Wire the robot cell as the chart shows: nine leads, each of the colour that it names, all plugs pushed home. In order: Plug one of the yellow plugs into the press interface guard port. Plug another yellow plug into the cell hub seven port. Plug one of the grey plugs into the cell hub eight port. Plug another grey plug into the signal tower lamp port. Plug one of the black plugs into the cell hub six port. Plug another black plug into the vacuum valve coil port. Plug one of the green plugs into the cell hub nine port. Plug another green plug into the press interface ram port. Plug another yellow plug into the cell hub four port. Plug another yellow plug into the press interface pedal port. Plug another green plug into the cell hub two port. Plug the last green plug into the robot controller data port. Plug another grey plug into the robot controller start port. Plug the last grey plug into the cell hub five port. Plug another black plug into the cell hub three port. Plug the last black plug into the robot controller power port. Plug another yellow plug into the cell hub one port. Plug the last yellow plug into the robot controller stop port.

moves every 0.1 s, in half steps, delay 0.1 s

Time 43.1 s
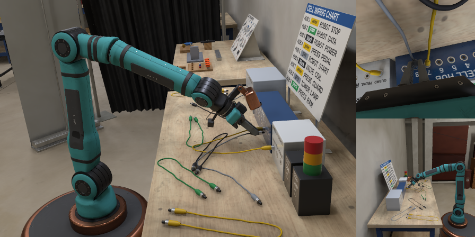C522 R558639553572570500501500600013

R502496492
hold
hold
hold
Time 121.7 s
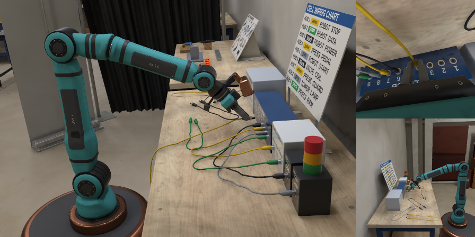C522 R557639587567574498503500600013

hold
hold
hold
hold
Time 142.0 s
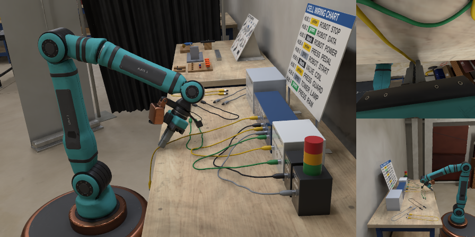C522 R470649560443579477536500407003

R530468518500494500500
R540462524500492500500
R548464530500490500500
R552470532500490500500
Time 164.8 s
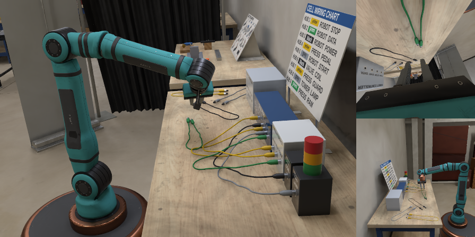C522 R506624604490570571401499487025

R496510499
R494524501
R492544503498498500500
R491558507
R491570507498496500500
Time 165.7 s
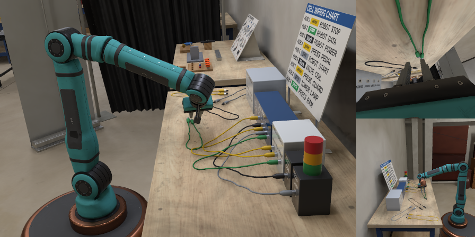C522 R505640605489571570401499485025

hold
hold
hold
R500504502
R500512502
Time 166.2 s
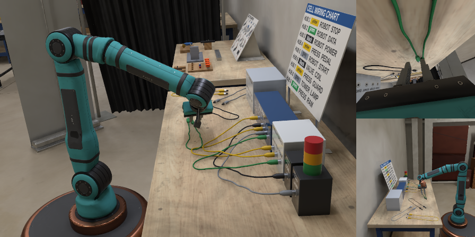C522 R504643605488571570401499484025

R500522502
R500528502498500498500
R501528506
R500524514
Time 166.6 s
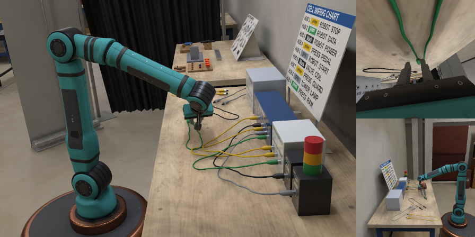C522 R505646605488571570401499484025

R496514524
R493504529
R491500533
R491498535
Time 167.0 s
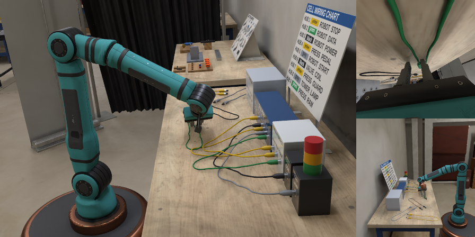C522 R504649608489571569401500484025

R491500533
R491498529
R494498523
R495498519
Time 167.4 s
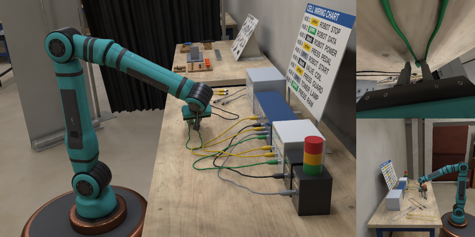C522 R503649613489571569401500484025

hold
hold
hold
hold
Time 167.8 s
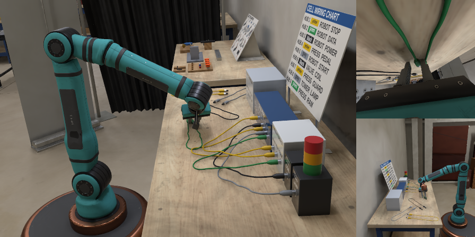C522 R503649616489571569401500484025

R498500502500500500474
hold
hold
hold
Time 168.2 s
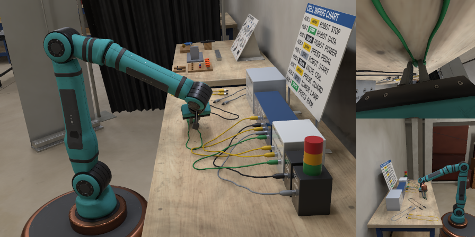C522 R503649616489571569401500484014

hold
hold
hold
hold
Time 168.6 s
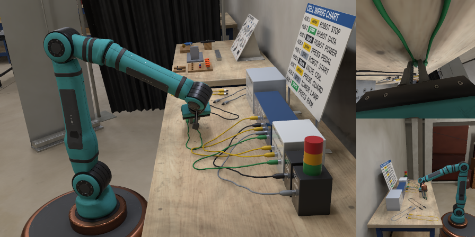C522 R503649616489571569401500484013

R498486500
R500470500500502500500
R508456501500510500500
R520450503500522500500
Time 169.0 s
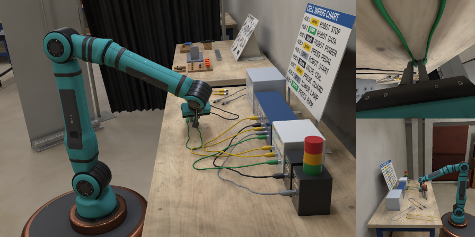C522 R503647616489571569401500485013

R530460502502534498500
R536474502502540498500
R538486498502544498500
R540490496500546500500
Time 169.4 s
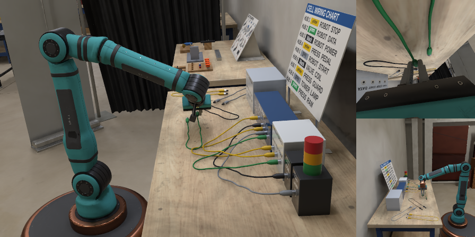C522 R508641616502571571400500503013

R542490495500546500500
R544490496500546500500
R545490499500546498500
R544488500499548498500
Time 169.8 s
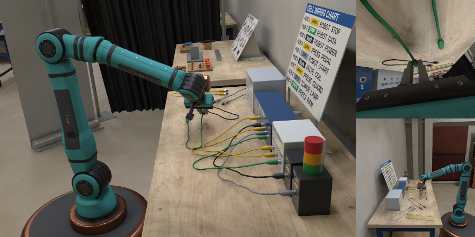C522 R514640616518571568403499526013

R543488502499548498500
R541488500499548498500
R544490498501546497500
R544490495501546497500
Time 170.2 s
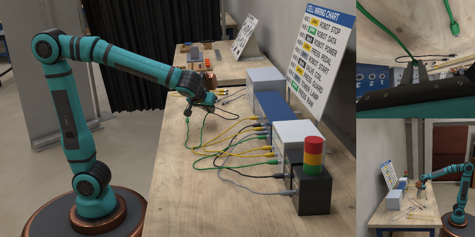C522 R523638616538571560416499554013

R545490491502546499500
R545490489500546500500
R545494486499546499500
R542496485499546499500
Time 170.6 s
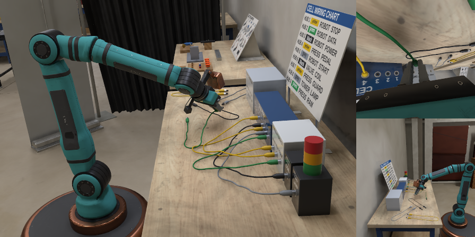C522 R531637614552571548433499574013

R540500484498546499500
R539500481498548499500
R540500482498548499500
R540498481498546499500
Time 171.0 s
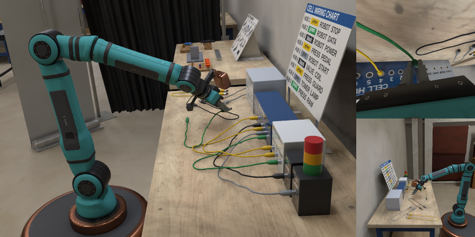C522 R538637611563571532455499589013

R540496481500546500500
R542496479500546500500
R546496480501546498500
R550498481498544498500
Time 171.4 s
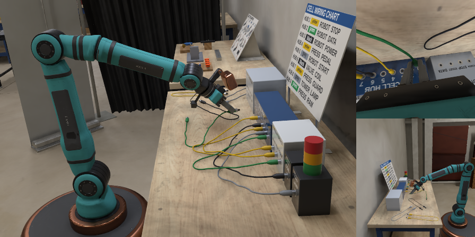C522 R545637608569571514481499598013

R553502486498536498500
R555504489500526500500
R548504494500514500500
R538504496
